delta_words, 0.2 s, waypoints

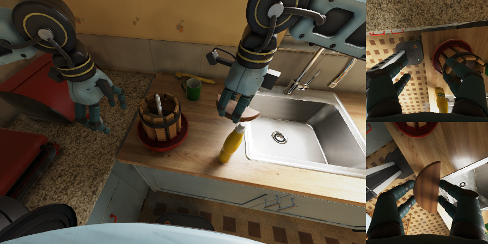R 131 278 250, 5 100 2, 59 -5 81, 41, tips 19 -29 131, 19 28 130, -19 28 130, -19 -29 131. L -201 308 249, 0 100 0, 27 0 96, 70, tips 19 43 131, 19 -43 131, -19 -43 131, -19 43 131. Base. Head 7 53. Camera 1487, 0 80 59, 100 0 0

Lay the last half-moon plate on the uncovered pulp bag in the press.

R left 85 down 23 away 20 ccw 3 tipleft 1 close 15t500523494i501463483m502463483r502537484 L right 1 tipaway 0 open 1t500500500i500500500m500500500r500500500 B500500500
